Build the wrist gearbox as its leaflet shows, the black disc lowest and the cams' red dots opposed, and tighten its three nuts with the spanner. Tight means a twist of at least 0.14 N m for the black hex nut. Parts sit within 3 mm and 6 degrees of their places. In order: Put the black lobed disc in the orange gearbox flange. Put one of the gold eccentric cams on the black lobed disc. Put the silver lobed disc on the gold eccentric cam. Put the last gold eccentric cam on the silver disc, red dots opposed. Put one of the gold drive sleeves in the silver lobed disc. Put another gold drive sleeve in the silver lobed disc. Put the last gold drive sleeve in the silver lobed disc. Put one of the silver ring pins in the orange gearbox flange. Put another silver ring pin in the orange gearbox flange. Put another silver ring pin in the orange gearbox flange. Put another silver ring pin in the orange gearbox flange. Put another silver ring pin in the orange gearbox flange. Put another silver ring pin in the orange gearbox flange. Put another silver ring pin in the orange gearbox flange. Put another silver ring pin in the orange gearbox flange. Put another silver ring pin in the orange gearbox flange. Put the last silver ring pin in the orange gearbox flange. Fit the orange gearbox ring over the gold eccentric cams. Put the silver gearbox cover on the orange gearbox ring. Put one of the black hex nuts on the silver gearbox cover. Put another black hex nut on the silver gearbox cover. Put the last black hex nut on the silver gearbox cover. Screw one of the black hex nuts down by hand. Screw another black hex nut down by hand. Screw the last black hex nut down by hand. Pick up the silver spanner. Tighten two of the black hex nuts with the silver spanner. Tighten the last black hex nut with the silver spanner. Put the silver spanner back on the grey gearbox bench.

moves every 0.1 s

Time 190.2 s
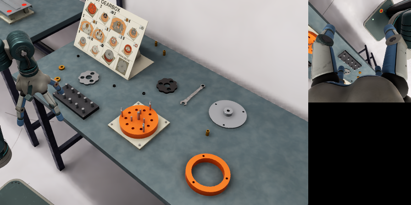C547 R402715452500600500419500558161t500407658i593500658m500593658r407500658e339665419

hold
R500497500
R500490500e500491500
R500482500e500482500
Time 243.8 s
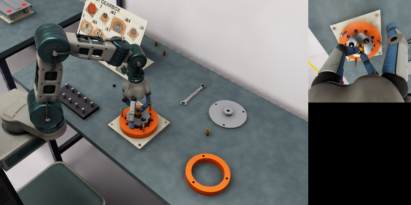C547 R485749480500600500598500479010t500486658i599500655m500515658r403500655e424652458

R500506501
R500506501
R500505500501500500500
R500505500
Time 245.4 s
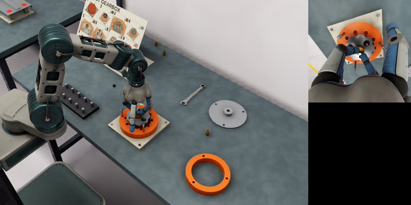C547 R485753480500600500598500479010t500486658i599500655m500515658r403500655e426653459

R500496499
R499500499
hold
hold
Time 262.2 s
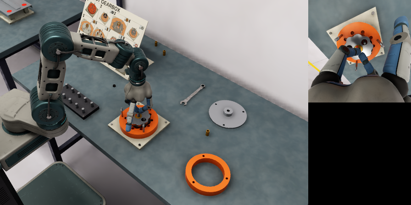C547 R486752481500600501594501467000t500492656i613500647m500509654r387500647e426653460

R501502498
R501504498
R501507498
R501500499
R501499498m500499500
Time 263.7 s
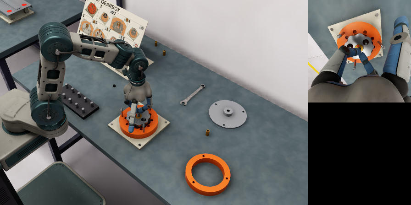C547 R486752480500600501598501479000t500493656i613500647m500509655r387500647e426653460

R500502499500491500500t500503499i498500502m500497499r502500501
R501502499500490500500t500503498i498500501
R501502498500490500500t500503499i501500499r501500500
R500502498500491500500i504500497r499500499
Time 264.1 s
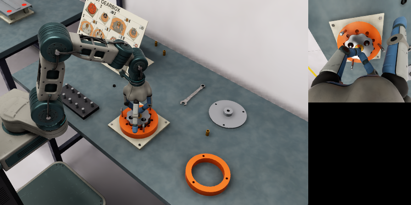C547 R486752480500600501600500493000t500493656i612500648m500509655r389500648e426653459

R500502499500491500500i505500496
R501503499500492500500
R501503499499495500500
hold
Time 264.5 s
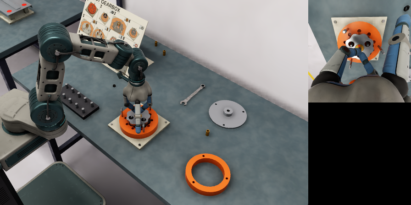C547 R486752480499600501600500503000t500493656i617500645m500509655r388500647e426653459

hold
hold
R501505499
R501507499
R501509499
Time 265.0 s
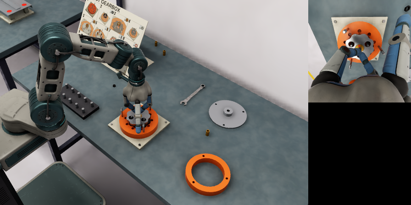C547 R486752480500600500600500504000t500494656i617500644m500509655r388500647e426653460

R501500500
hold
hold
Rt500504498m500495498r500500501
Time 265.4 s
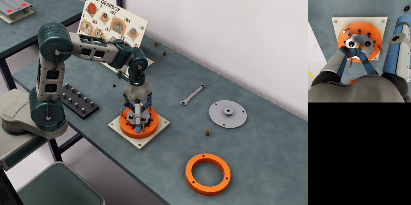C547 R486752480499600500600501504000t500494656i617500644m500509655r388500647e426653460

Ri499500501m500494497r502500502
Rt500506497m500493496r504500503
R501502500500501500500i498500502m500491495r501500501
R502501500500504500500t500507496i497500502m500490495r502500501
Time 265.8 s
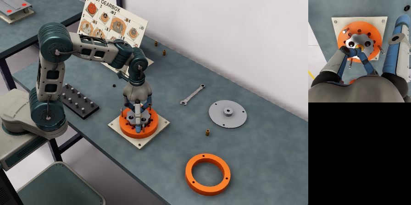C547 R486752480499600500600501503000t500494656i616500645m500508655r390500649e426653460

R502501501500506500500t500508496i497500502m500489494
R502502501500508499500t500509495i497500502m500488493
R502502501500509499500i494500504m500487492r504500502
R502502501500509500500t500501501i511500491m500500502r485500488
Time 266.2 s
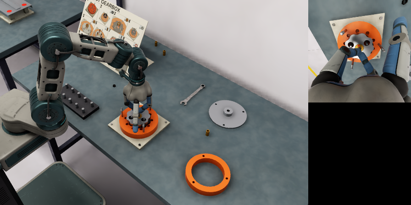C547 R486752480500600500600500491000t500494656i611500648m500508655r392500650e426653460

R502502501500509500500
R502502501500510500500m500499502
R502503501500510500500t500502498i504500496m500497498r494500495
R502504501500509500500t500504497i499500501m500494496r502500502
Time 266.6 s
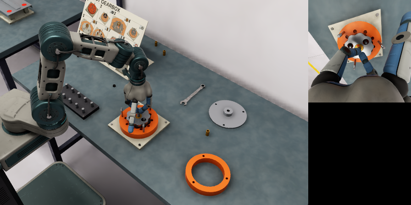C547 R486751480499600500598501479000t500493657i623500639m500509658r377500639e426653461

R501504501500509499500t500506497i496500503m500492495r504500504
R501503501500509499500i494500505r506500505
R502503501500510500500m500493497r506500505
R502504501500510500500i494500505r504500503
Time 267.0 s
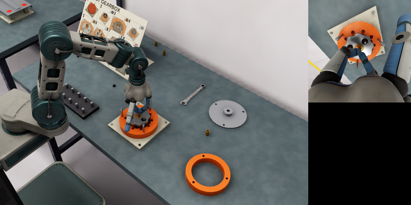C547 R486752480499600500593501464000t500494657i618500644m500509657r383500644e426652461

R502504501500509500500r504500503
R502504501500509500500
R502504501500507500500i499500501r503500502
hold
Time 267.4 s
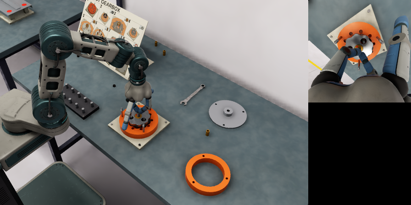C547 R486752481499600500589501454000t500494657i614500646m500509657r386500647e426652462

Ri501500499
Ri503500498
hold
Ri500500499
R501506500i501500499
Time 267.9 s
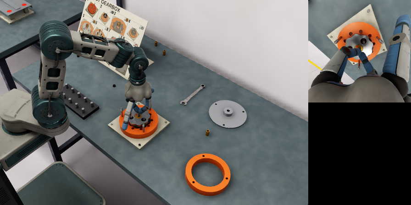C547 R486752481499600500589501454000t500494657i616500645m500509657r387500647e426652462

R501509500i499500500
R501500500i497500502
hold
hold
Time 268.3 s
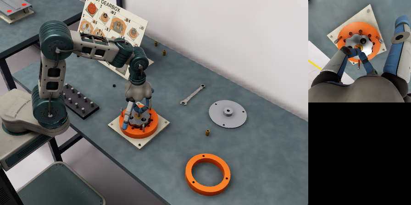C547 R486751481499600500589501454000t500494657i614500646m500509657r387500647e426652462

Rt500506497m500492496
R501502500i499500501m500493496
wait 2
R501498500
R501491500500500499500m500491496r501500500
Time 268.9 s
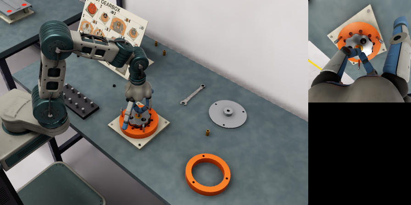C547 R486751481499600500589501454000t500494657i613500647m500509657r387500647e426652462

R500486500t500507497i498500501m500490495r502500501
R499484500t500507496i497500502m500489494r503500502
R500489500t500508495i496500503m500488493r504500503
R501495500t500509495i495500503m500487493r504500503
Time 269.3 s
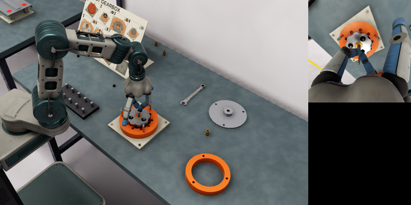C547 R486745481500600500589500454000t500495657i610500649m500509657r390500649e423651461

Rt500510495i495500503m500486492r505500503
Rt500510494m500485491r506500503
Rt500508496i493500504m500488494r508500504
Rt500502499i493500504m500497498r508500504
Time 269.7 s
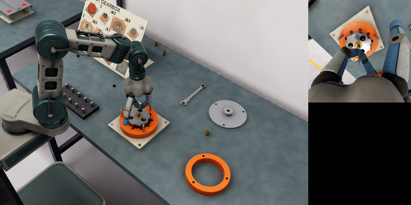C547 R486745481500600500589500454000t500495657i605500652m500509657r397500653e423651461

R500499500t500501499i498500501r501500501
Ri504500497m500497498r495500497
Ri508500495r491500496
Ri507500496m500497498r492500496
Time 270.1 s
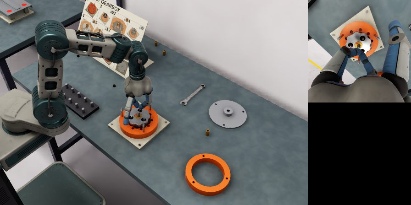C547 R486745481500600500589500454000t500494657i605500652m500509657r395500652e423651461

Ri505500497r494500497
Ri504500498r495500496
Rr493500495
Rt500496501i501500500m500503501r496500497
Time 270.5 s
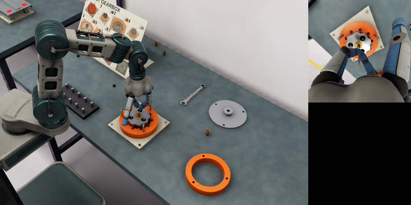C547 R487745481500600500589500454000t500494657i610500649m500510657r389500649e423651461

Rt500479507i495500503m500525508r504500502
Rt500447509i488500507m500553509r514500508
Rt500428503i484500508m500572502r519500510
Rt500442496i487500506m500555497r516500508
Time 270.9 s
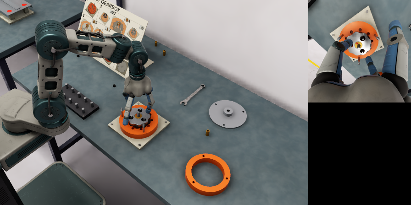C547 R487745481500600500589500454089t500446667i602500654m500554667r397500653e423651461

Rt500466493m500534494
Rt500481493m500521493
hold
Rt500496497i498500500m500506496r502500500
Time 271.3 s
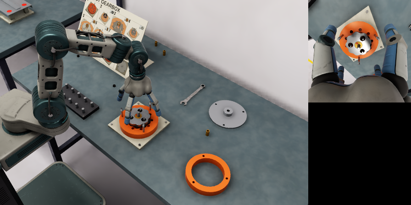C547 R487745481500600500589500454161t500408658i594500657m500591659r406500657e423651461

R499499500t500511499i487500500m500490498r512500500
R497498499i488500500r512500500
R495499499t500512500i489500500m500489500r511500500
R496502499t500512500i489500500m500488500r511500500
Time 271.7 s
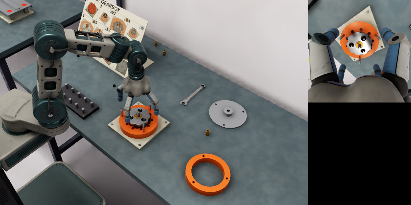C547 R485745480500600500589500454144t500419657i582500658m500582657r418500658e422651461

R498505500t500512500i489500500m500488500r511500500
R499509500t500512500i489500500m500488500r511500500
R499511500t500511500i489500500m500489500r511500500
R500511500t500505500i490500500m500495500r510500500
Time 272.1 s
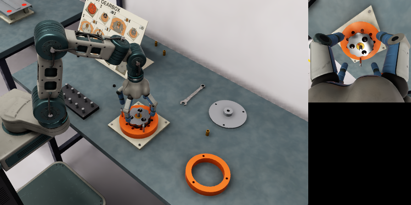C547 R485748480500600500589500454116t500434658i570500658m500569658r430500658e423651461

R500509500t500504500i496500500m500495500r504500500
R500507500i496500500m500496500r504500500
Rt500503500i497500500m500495500r503500500
R500501500t500509499i488500499m500488499r512500499
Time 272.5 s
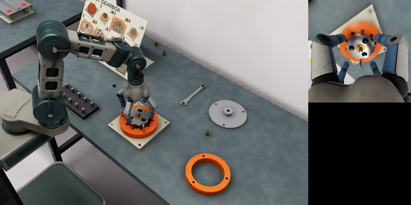C547 R485751480500600500589500454107t500438658i564500658m500563658r436500658e424652461

Rt500503500i496500500m500496500r504500500
Rt500498500i501500500m500502500r499500500
Rr495500500
hold
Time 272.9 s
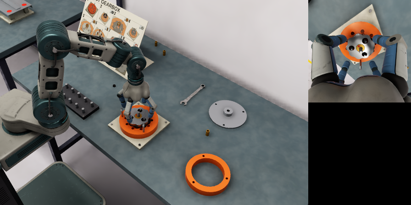C547 R485751480500600500589500454103t500439657i561500658m500561657r439500658e424652461

R500502500
R500508500
R500514500
R500515500
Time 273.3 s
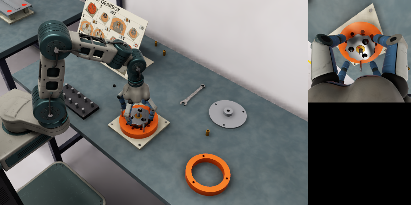C547 R485754480500600500589500454106t500438657i562500658m500562657r438500658e425652462

R499513500
R499512500
R500510500
hold
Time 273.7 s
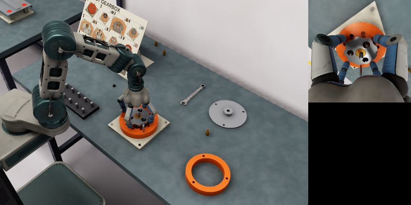C547 R485759480500600500589500454106t500438657i562500658m500562657r438500658e428653463

hold
Rt500501500i499500500m500499500r501500500
Rt500505500i495500500m500495500r505500500
R500501500
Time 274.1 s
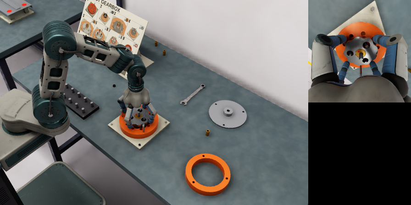C547 R485760480500600500589500454101t500441657i560500658m500560657r440500658e428653463

Rt500505500i495500500m500495500r505500500
Rt500505500i495500500m500495500r505500500
Rt500505500i500500499m500499500r505500500
Ri492500499m500492499r508500499
Rt500512498i480500497m500480497r519500497
Rt500519496i468500493m500468493r530500493
Rt500520496i468500493m500468493r532500493
hold
Rm500469494
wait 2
R500498500
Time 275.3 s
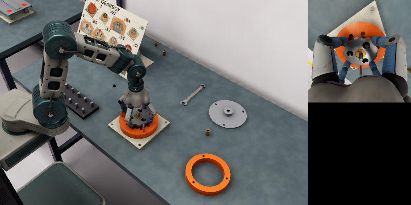C547 R485760480500600500589500454093t500445657i556500657m500557657r444500657e428653463

R500497500
R500497500
hold
hold
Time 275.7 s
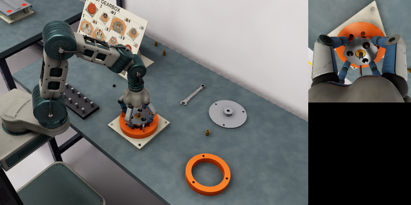C547 R485759480500600500589500454093t500445657i556500657m500557657r444500657e428653463

R500498500500497500500
R500498501500495500500
R500499501500496500500
hold
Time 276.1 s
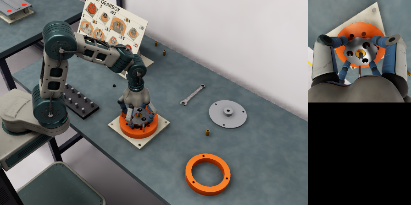C547 R485759480500600500591500458093t500445657i556500657m500557657r444500657e428653463

hold
R499498501
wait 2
R499499501500503500500
R499499501500505500500
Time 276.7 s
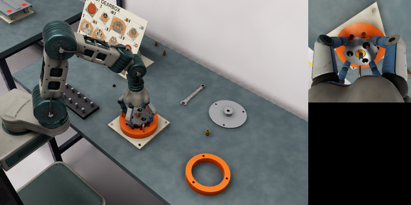C547 R485759481500600500590500456093t500445657i556500657m500557657r444500657e428653463

R499498501500506500500
R499498501500506500500
hold
hold
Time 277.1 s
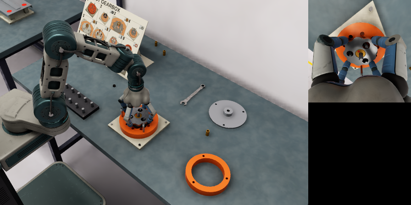C547 R485759481500600500587500450093t500445657i556500657m500557657r444500657e428653463

R500498500
R501499499
hold
hold
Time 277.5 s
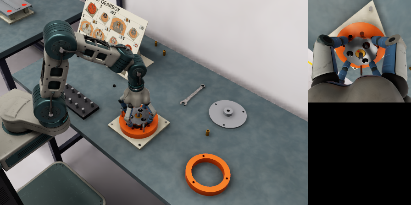C547 R485760481500600500587500450093t500445657i556500657m500557657r444500657e428653463

R500498500500498500500
R500498500500496500500
R500498500500496500500
hold
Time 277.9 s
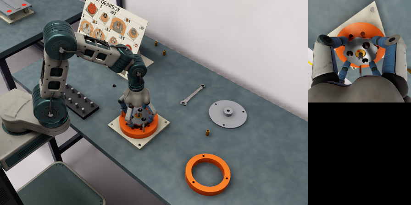C547 R485759480500600500589500455093t500445657i556500657m500557657r444500657e428653463

hold
R500500500
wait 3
Rt500517497i474500495m499474495r527500494
R500498500t500507499i489500499m500489499r511500499
Rt500499500i501500500m500501500r499500500
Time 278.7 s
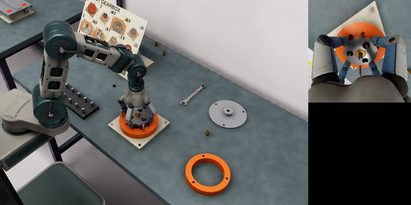C547 R485760480500600500589500455093t500445657i556500657m500557657r444500657e428653463

Rt500497500i503500500m500503500r497500500
R499498500t500496500i504500500m500504500r496500500
Rt500495500i505500500m500505500r496500500
Ri503500500
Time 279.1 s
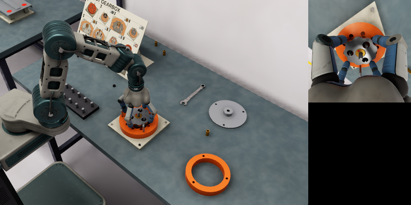C547 R485759480500600500589500454101t500441657i560500657m500561657r440500657e428653463

Rm500501500r499500500
R500500500
R500491500
R500481500
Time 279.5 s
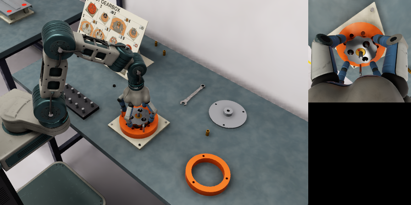C547 R485757480500600500589500454105t500438657i561500657m500562657r438500657e427653463

R500471500
R500466500t500504500i496500500m500496500r504500500
R500472500t500512500i488500500m500488500r512500500
R500483501t500512500i488500500m500488500r512500500
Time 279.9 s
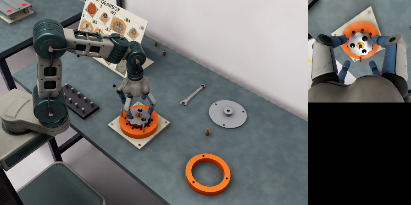C547 R485744480500600500589500454092t500445657i555500657m500556657r445500658e421651461

R499486505t500512500i488500500m500488500r512500500
R497482511500499500500t500502500i497500500m500497500r503500500
R495471520500497500500t500509499i487500498m500487498r513500498
R493460528500496500500t500501500i499500500m500498500r502500500
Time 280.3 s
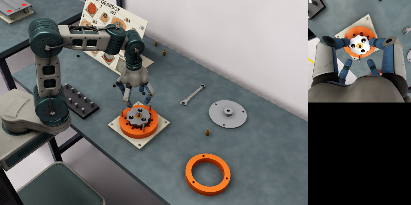C547 R483734486500600500590500457072t500455657i545500657m500545657r455500657e418650462

R491453533500495500500t500509498i486500497m500486497r514500497
R490449535500495501500t500500501i501500501m500501501r499500501
R490449538500495501500
R489452541500494500500e503500515
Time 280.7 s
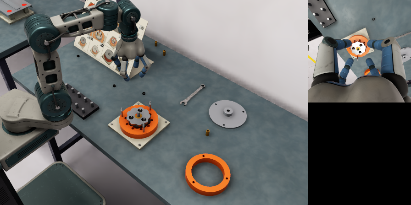C547 R479713502501600501593500464068t500456658i543500657m500543657r457500657e415650467

R489462541500494500500
R489472538500495500500
R490479537501495500500
R488483545501495500500
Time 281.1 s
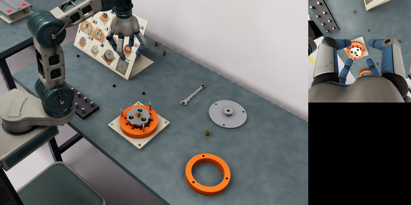C547 R475701518501600501596499471070t500456658i544500658m500544658r456500658e416650474

R485485555502494499500
R483491561502493499500
R483496562502492498500
R483499562503493498500
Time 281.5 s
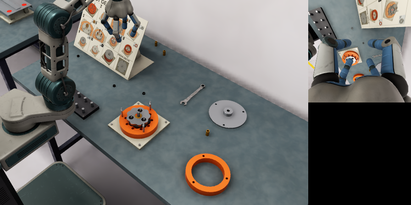C547 R468698544503600504598498481070t500456658i544500658m500544658r456500658e419651488

R482500562503493498500
R482500562503493498500
R483500563503493498500
R483500562503493497500e503511543
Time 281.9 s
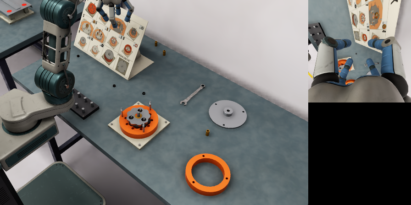C547 R461698570505600508599496491070t500456658i544500658m500544658r456500658e420653505

R483500562503493497500e502513545
R483500561503493497500e498514549
R483501562503493497500e495517552
R489502557504494496500
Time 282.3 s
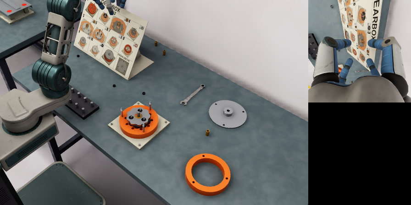C547 R453698597508599512600492501070t500456658i544500658m500544658r456500658e419660526

R497503548504496495500
R507503539505498493500
R513504534507499492500
R514504527506500493500
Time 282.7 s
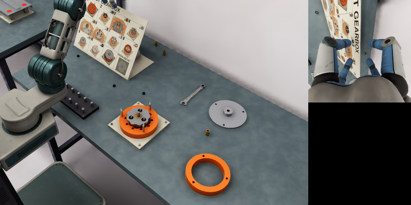C547 R457700613517597519598482503070t500456658i544500658m500544658r456500658e420669542

R512503519505500494500
R507502511
R503501504
hold
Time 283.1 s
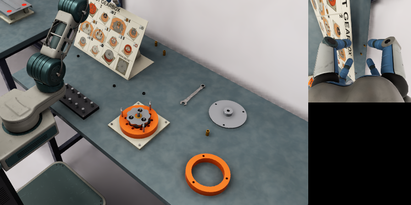C547 R459701617521595522598478502070t500456658i544500658m500544658r456500658e422675547

hold
hold
R498505497499500501500t500504500i496500500m500496500r504500500
R496511494497500503500t500513500i488500500m500488500r513500500
R496514491496500504500i488500500m500488500
